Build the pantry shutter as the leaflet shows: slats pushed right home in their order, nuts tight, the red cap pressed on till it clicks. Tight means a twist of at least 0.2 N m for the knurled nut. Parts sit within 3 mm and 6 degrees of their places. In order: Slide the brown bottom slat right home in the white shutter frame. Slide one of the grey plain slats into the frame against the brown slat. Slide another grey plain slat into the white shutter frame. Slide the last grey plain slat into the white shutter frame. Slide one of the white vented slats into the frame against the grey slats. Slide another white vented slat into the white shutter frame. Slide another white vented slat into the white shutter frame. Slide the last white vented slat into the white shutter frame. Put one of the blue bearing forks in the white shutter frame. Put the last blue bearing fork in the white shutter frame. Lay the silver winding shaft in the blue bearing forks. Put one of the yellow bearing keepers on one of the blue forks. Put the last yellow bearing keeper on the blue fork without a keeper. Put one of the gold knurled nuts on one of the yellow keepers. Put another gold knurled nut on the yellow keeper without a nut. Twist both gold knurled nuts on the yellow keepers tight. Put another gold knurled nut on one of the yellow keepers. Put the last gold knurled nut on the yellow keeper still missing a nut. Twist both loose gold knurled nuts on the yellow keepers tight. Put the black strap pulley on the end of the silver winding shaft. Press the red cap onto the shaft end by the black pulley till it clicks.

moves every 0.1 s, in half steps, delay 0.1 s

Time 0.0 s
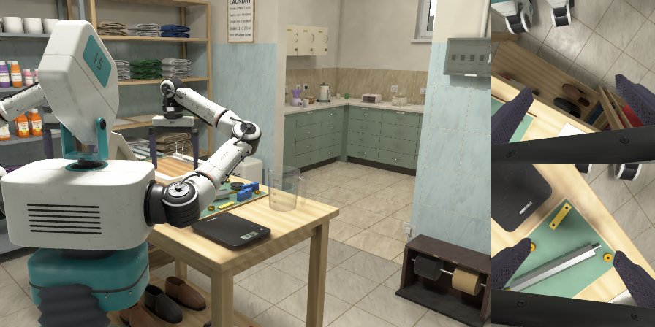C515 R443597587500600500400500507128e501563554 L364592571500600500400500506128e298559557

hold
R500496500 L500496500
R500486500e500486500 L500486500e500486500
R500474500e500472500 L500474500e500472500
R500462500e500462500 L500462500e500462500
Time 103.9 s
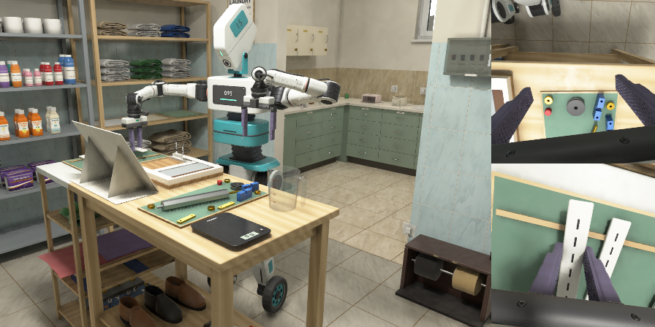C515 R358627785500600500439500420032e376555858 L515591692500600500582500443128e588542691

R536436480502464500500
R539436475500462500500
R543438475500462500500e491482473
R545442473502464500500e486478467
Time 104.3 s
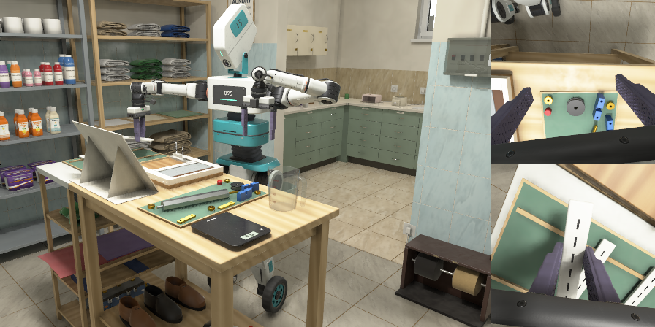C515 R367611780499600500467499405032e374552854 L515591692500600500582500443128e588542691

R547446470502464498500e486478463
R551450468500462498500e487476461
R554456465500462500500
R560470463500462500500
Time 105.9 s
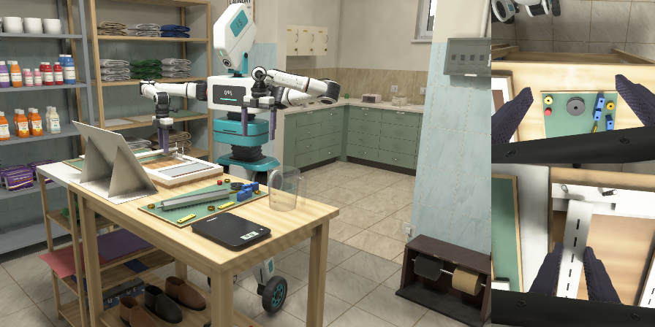C515 R399627760500600501568501427032e367552827 L515591692500600500582500443128e588542691

hold
hold
hold
R500512498
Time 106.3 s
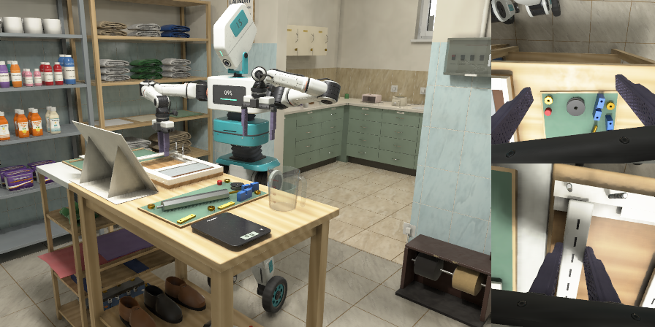C515 R399629760500600500570500429032e367553828 L515591692500600500582500443128e588542691

R500526496
R500526498
R502520496
R511514489
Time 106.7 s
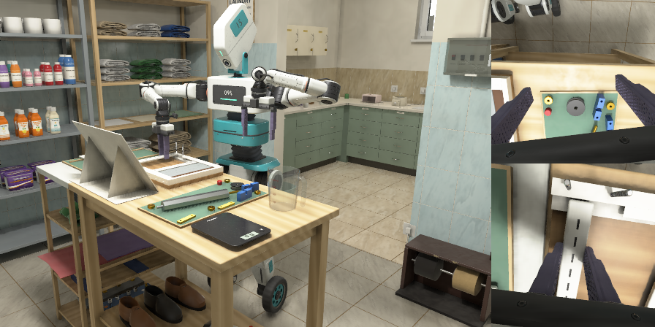C515 R399633760500600500570500429032e367554827 L515591692500600500582500443128e588542691

R520508482
R529504470500500502500
R536502464
R543500457
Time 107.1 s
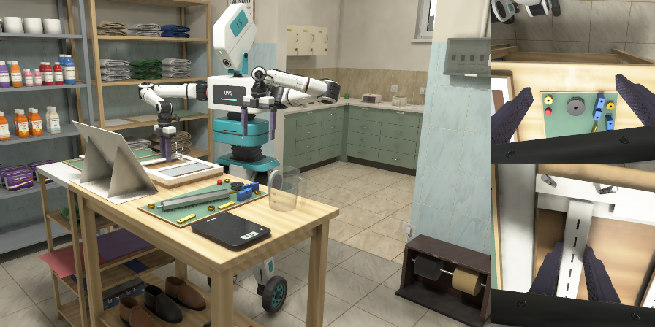C515 R403635756499600500570501429032e366555820 L515591692500600500582500443128e588542691

R549500450e509498424
R554500445e515494418
R554500445
R545502454
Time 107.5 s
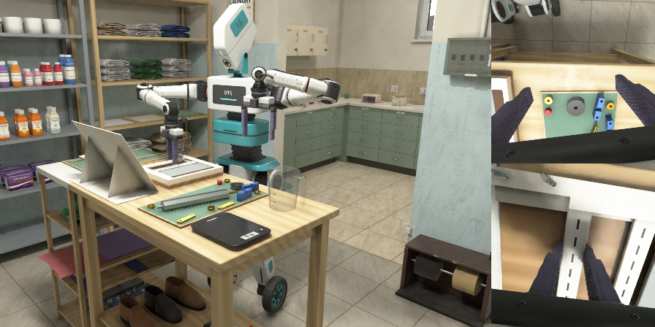C515 R413635745499600501570501429032e369555803 L515591692500600500582500443128e588542691

R534502466
R523502477
R514500484
R504500496
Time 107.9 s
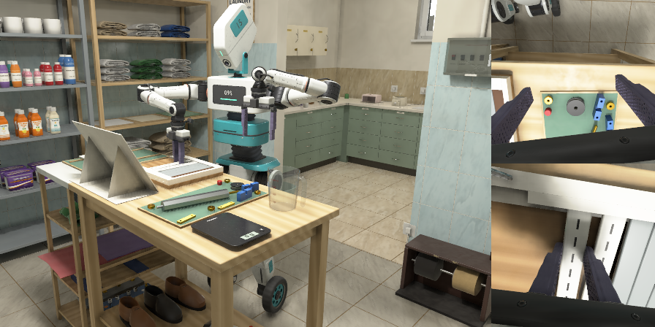C515 R421635737499600500570501429032e372555792 L515591692500600500582500443128e588542691

R496502502500500498514
R496502504500500500506
R498500502
hold
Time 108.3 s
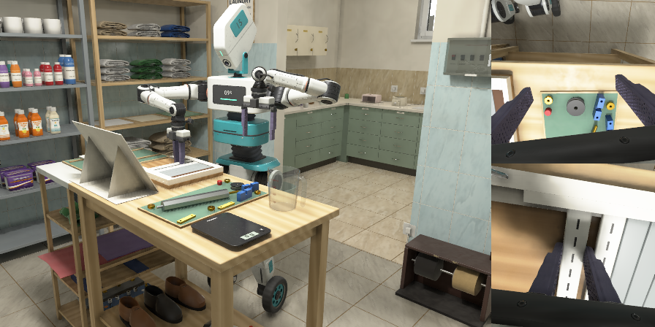C515 R421635737500600500570500429032e372556792 L515591692500600500582500443128e588542691

hold
hold
hold
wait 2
R500486500
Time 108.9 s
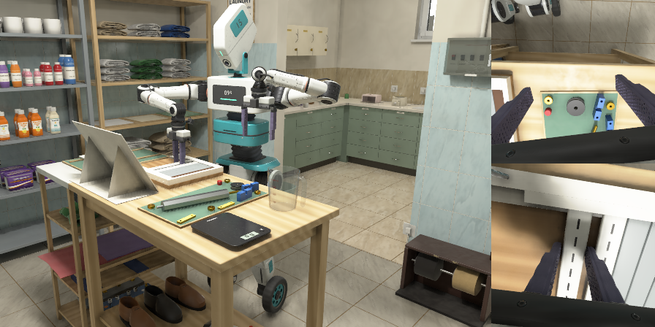C515 R421635737499600500570501429038e372556792 L515591692500600500582500443128e588542691

R498470500500502500500
R486456502500510500500
R472450505500520500500
R449454508500530498500
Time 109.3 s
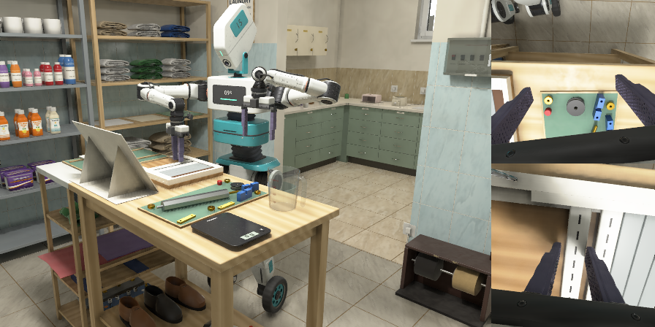C515 R418626737499600500564501424038e371552795 L515591692500600500582500443128e588542691

R427462511500536500505
R417472510500536500500
R413482512502536500500
R411490512502538500500
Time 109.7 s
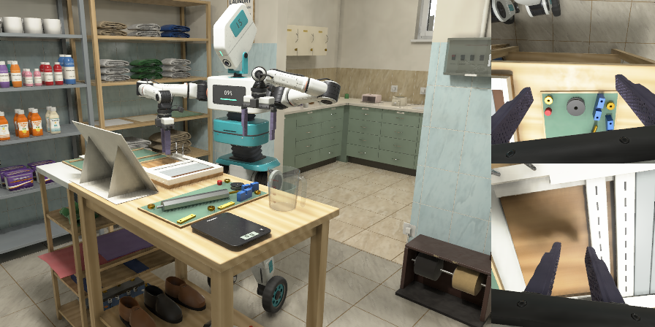C515 R404620739500600500545500410038e369550804 L515591692500600500582500443128e588542691

R409492513500538500500e495494541
R409496511500536502500
R411500510500536502500
R411502512500538502500
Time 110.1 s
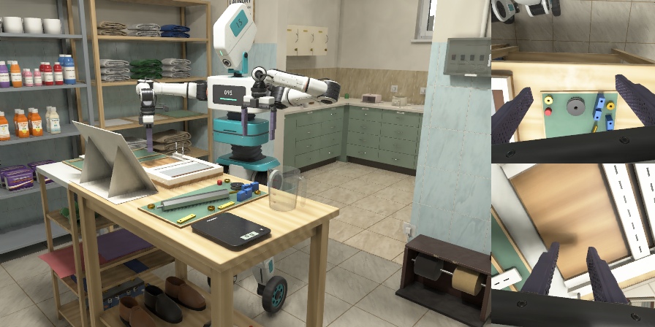C515 R384619742500600501518501402043e367549814 L515591692500600500582500443128e588541691

R411504512500538500500
R409506513500538500500
R411508510500536502500
R411512510500536502500
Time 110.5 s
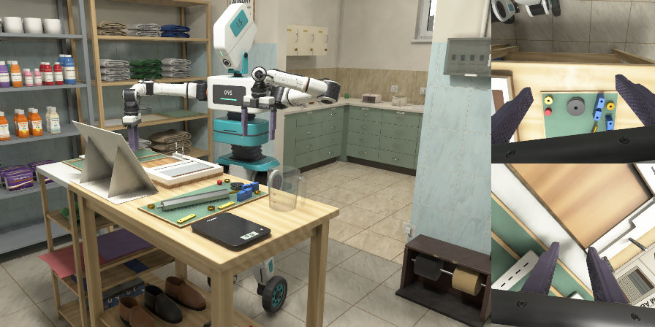C515 R361620745501600501485501401043e367551819 L515591692500600500582500443128e588542691

R411514510500538502500
R411514512498538502500
R411514512498536502500e501498492
R411516512500536502500
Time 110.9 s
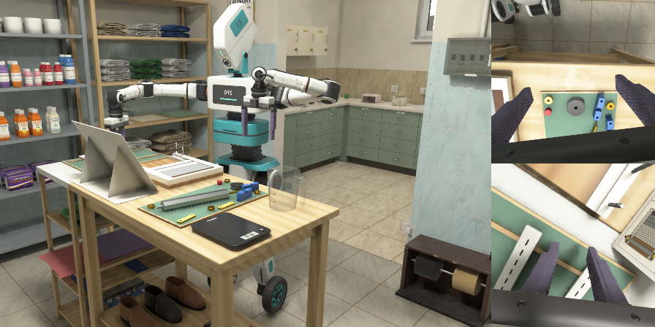C515 R344623747501600500461501408043e367552819 L515591692500600500582500443128e588542691

R412518508500536502500
R419520510500534502500
R428518508500530502500
R444512507500524502500
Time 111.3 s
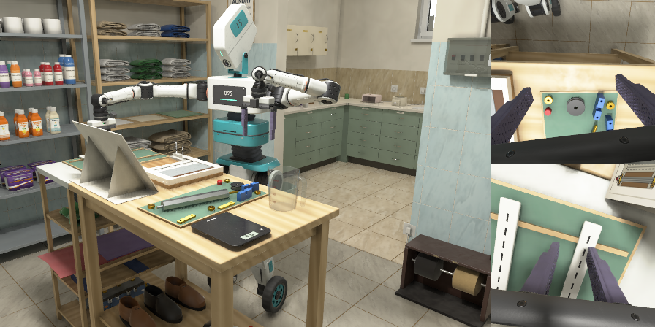C515 R326627750501600501438501421043e367553812 L515591692500600500582500443128e588542691

R460510505500518502500
R478506501
R494502499
hold
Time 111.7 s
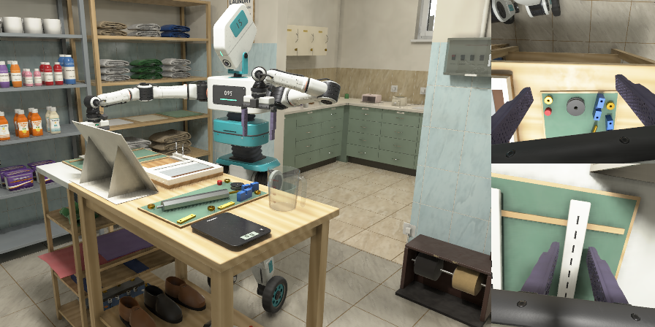C515 R319629750501600501430501429043e368555806 L515591692500600500582500443128e588542691

hold
R500520500
R498538500498502502500
R500546500
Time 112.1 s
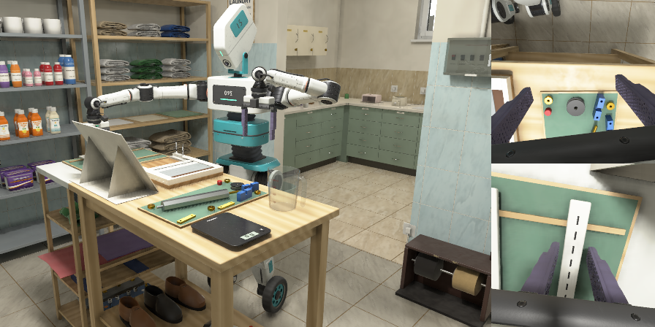C515 R319632750500600501430500429043e368556806 L515591692500600500582500443128e588542691

R500542500
R500526498
R500508498
hold
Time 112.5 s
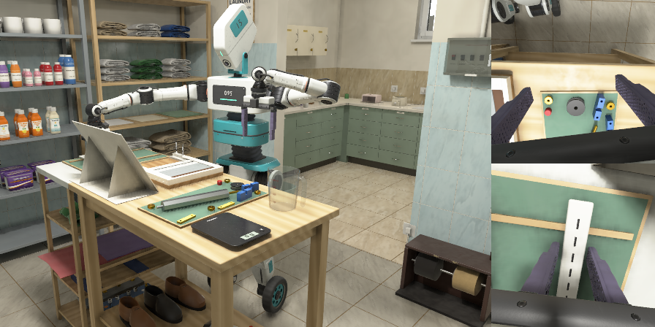C515 R318639750500600500430500429043e368559806 L515591692500600500582500443128e588542691

R500500500500500500482
hold
hold
hold
hold
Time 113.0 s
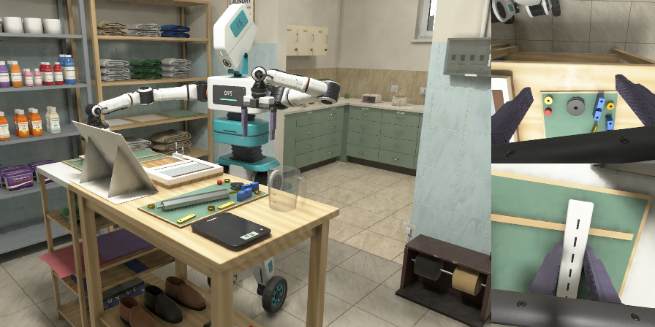C515 R318639750500600500430500429032e368559806 L515591692500600500582500443128e588542691

hold
hold
R500500500500500500490
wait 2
R500486500
R500474502
R502472504500498500500
R505476507500494500500
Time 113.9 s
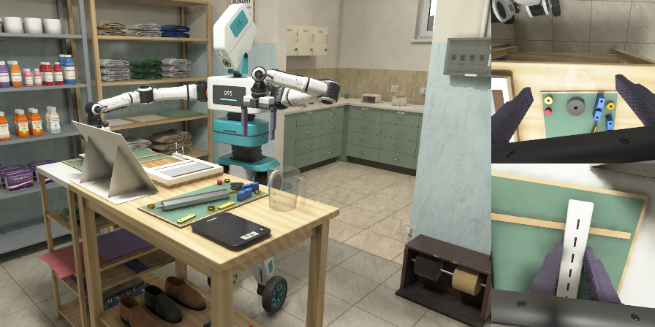C515 R319635751499600500430500429032e368558807 L515591692500600500582500443128e588542691

R512470519500488500500
R522460532500480498500
R533446544500472498500
R546438553502468498500
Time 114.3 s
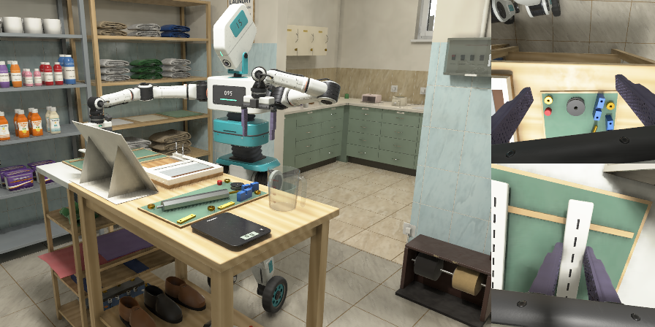C515 R321629754499600500436499423032e367555814 L515591691500600500582500443128e588542691

R557436556502464500500
R563436555502462498500
R568438550502464498500
R574440546502464498500
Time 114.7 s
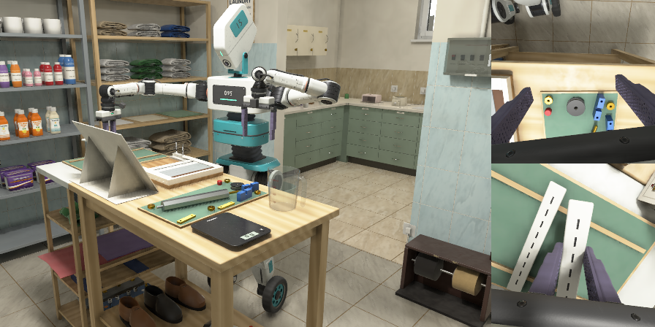C515 R333615766499600500459499409032e367551833 L515591692500600500582500443128e588542691

R579442539502462498500
R584446532502462496500
R591452522502462498500
R596460513502462498500
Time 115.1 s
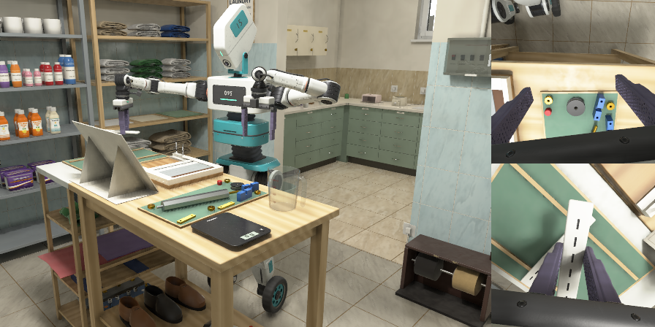C515 R352602775499600500489500401032e371550848 L515591692500600500582500443128e588542691

R601472500502462498500e502490504
R603484488502462498500e497488490
R602500474502462498500e491488475
R597518465502464496500e489486459
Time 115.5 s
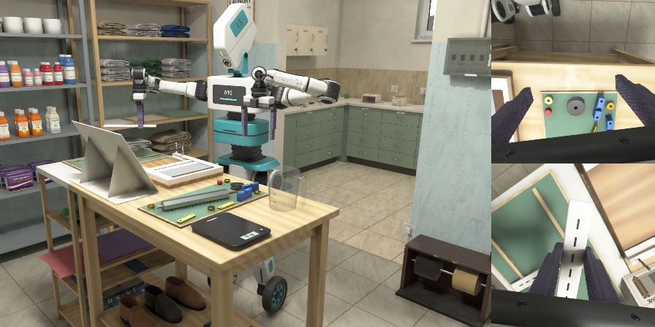C515 R374596775498600500518500402032e371548846 L515591692500600500582500443128e588541691

R590538459502464496500
R579554456500462498500
R564570458498462498500
R548582462498462498500
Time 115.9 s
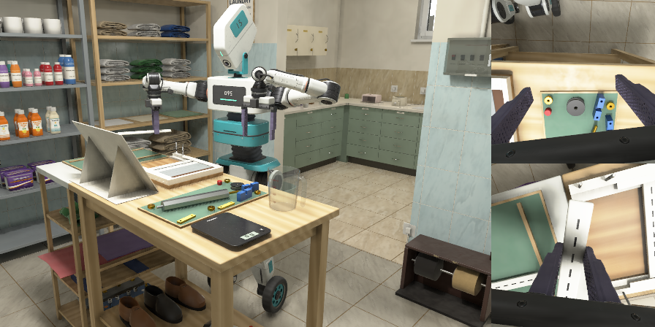C515 R390604767499600501541501409032e369546838 L515591692500600500582500443128e588542691

R535586470500466498500
R522584477500470500500
R511570489498474500500
R505552495498480500500
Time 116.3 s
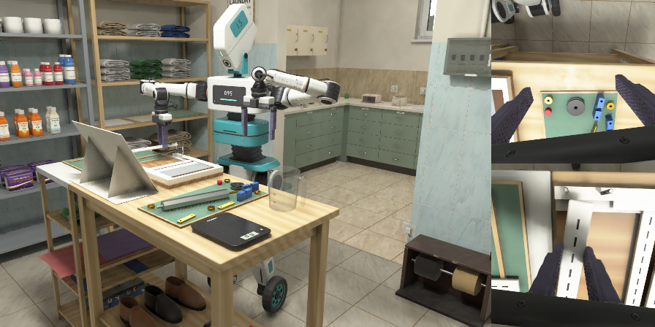C515 R398622761500600501563501423032e367551828 L515591691500600500582500443128e588542691

R502528498
hold
hold
hold
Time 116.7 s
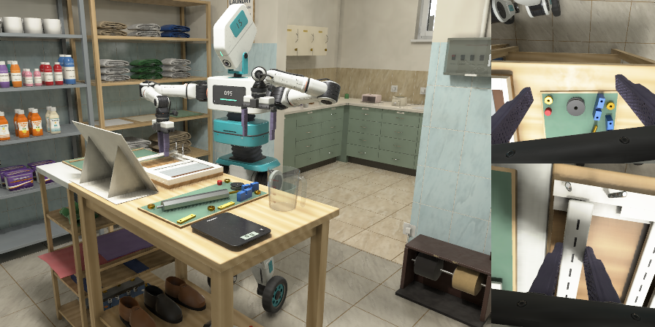C515 R399629760500600501570501429032e367554827 L515591692500600500582500443128e588542691

R500512500498500500500
R500526500
R502526500
R504520496
